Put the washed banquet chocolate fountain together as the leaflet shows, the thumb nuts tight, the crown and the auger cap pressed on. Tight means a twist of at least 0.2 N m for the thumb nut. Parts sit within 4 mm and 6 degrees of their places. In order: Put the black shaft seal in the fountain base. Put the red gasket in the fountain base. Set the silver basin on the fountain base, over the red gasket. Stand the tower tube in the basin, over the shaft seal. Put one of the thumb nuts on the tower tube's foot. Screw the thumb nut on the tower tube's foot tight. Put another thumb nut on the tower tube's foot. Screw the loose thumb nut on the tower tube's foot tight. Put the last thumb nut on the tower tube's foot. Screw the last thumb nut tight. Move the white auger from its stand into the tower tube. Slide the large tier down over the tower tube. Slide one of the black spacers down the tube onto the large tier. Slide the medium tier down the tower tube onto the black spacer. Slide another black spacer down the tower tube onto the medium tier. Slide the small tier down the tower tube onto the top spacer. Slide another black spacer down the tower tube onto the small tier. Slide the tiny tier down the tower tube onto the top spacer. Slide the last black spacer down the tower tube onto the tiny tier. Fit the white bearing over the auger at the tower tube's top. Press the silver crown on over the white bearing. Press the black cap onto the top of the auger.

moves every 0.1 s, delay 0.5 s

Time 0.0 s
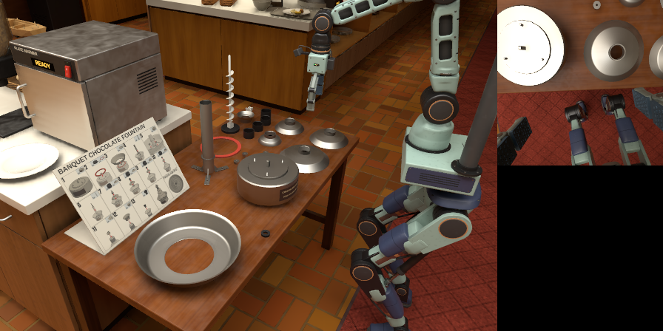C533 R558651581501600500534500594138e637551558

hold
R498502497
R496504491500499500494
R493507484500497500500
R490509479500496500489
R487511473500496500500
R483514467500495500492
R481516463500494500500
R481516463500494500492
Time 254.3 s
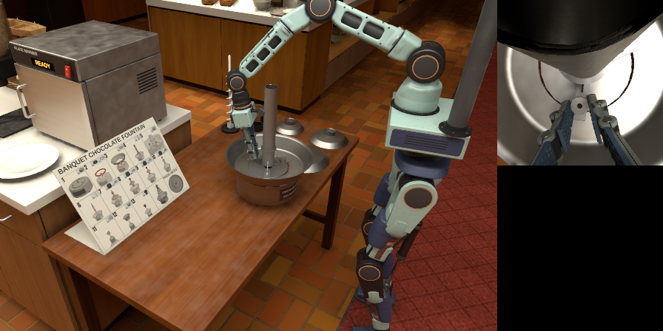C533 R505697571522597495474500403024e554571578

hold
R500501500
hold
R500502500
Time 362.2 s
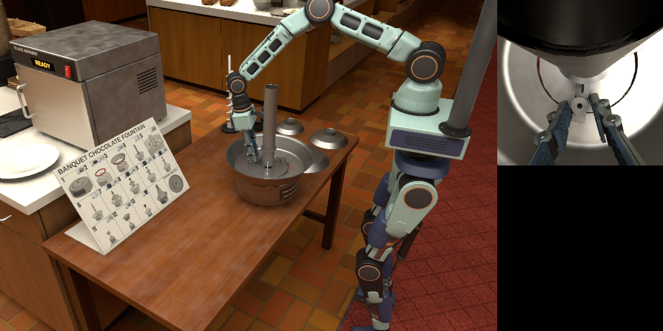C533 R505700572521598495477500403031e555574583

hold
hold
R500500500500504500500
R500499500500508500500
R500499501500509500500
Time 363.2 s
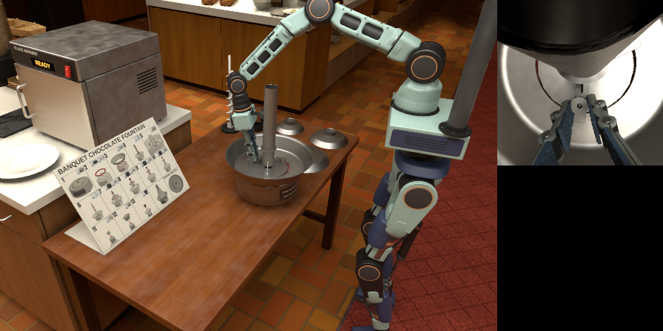C533 R505700572521598493470500405022e555574583

R500499501500504500500
R500499501500503500500
R500499501500503500500
R500499500500504500500
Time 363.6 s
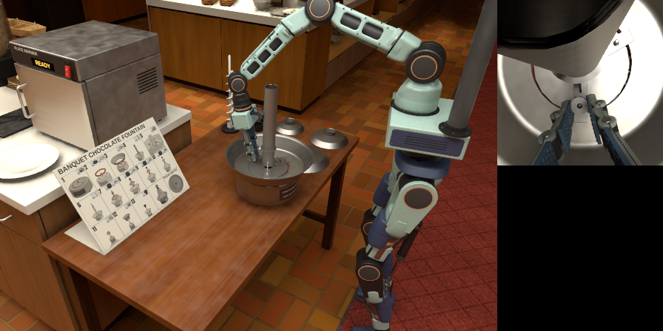C533 R505700572520598492462500408022e556574584

R500499500500504500500
R500499500500504500500
R500499501500504500500
R499499501500504500500
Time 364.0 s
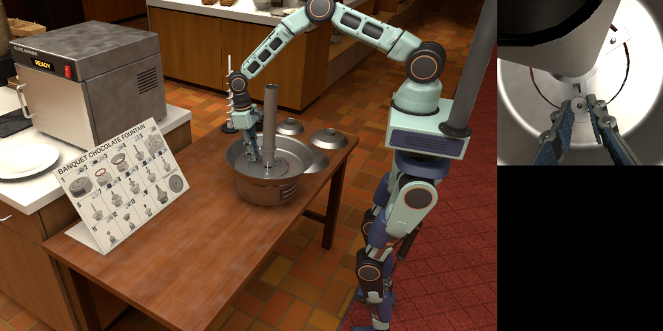C533 R505700572520598491458500409022e556574584

R499499501500503500500
R499499500501503500500
R500499501501504500500
R499499501500504500500
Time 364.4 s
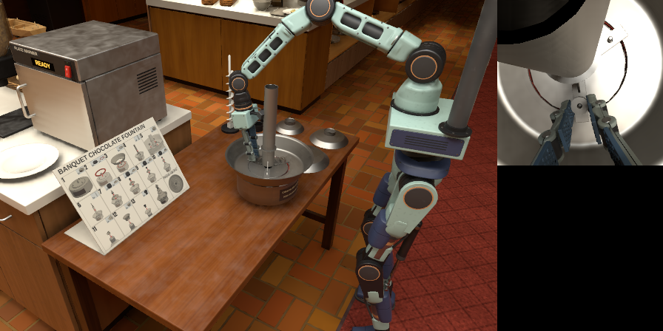C533 R505700572520598490453500412022e556573584

R499499501500504500500
R499499501500504500500
R500499501500506500500
R500499501500508501500
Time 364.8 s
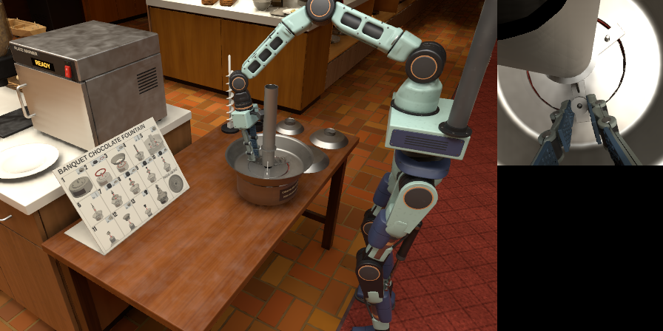C533 R505700572519598489450500414022e556573584

R500499501500506500500
hold
hold
hold
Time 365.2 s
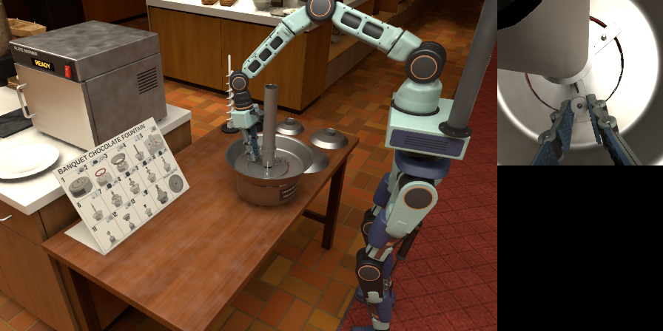C533 R505700572519597488445500416022e556573585

hold
R500499501501505500500
R500499501501509500500
R500499501500510500500
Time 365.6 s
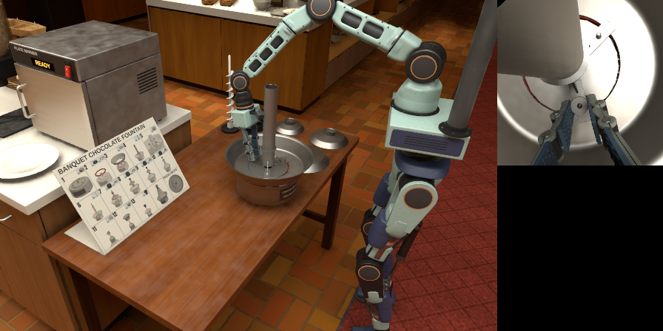C533 R505700572518597486440500420022e557573585

R500500501500509500500
R500500501500506500500
hold
hold
hold
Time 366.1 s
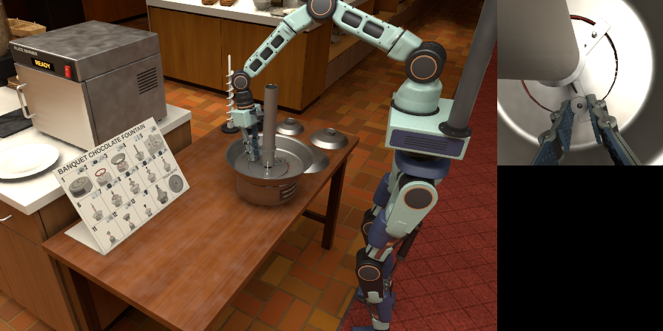C533 R505700572516598485433500426022e557572586

hold
R500500500501504500500
R500499500501507500500
R500499501500507500500
R500499501500507500500
hold
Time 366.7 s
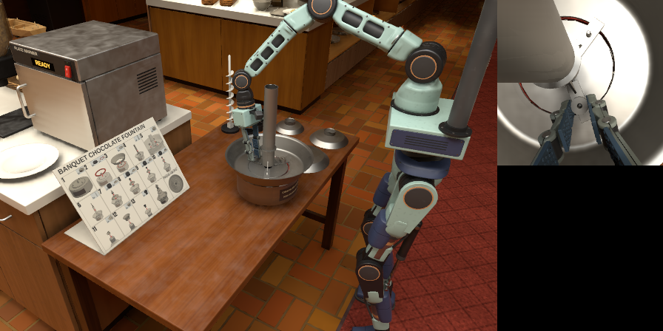C533 R506700572516597484429500429022e557572586

hold
hold
hold
hold
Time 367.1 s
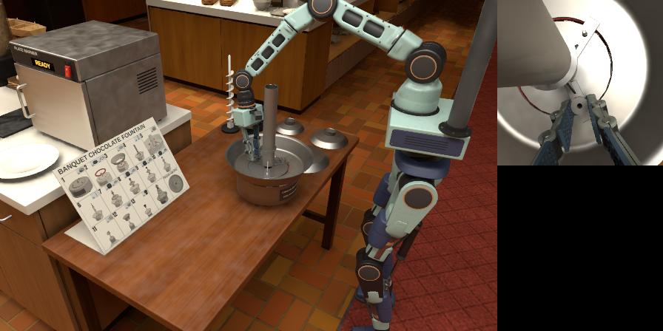C533 R506700572514598483424500435022e558571586

R500499500500504500500
R500499500500507500500
R500499500500508500500
R500499500500507500500
R500499500500505500500
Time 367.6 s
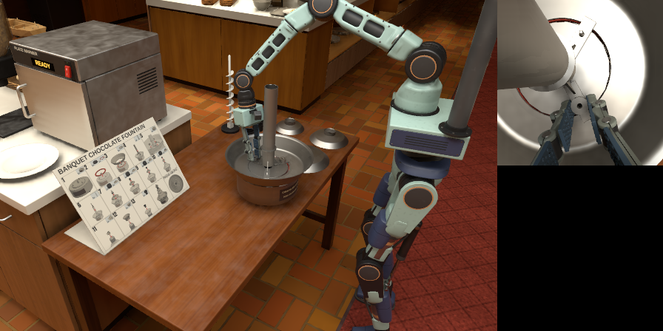C533 R506700572514598483423500437022e558571586

hold
hold
hold
hold
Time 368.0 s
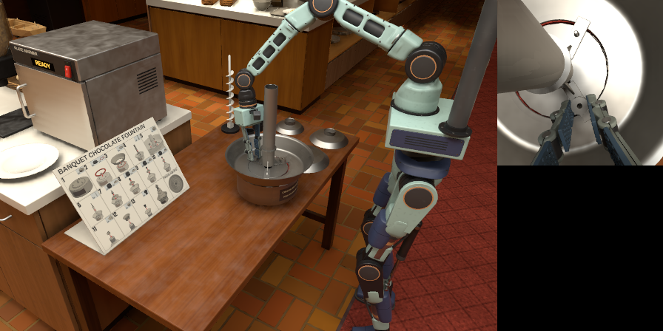C533 R506700572512598482417500444022e559570586

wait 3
R499498500
hold
hold
R500498500500504500500
R500498500500507500500
R500498500500508500500
R500498500500507500500
R500498500500505500500
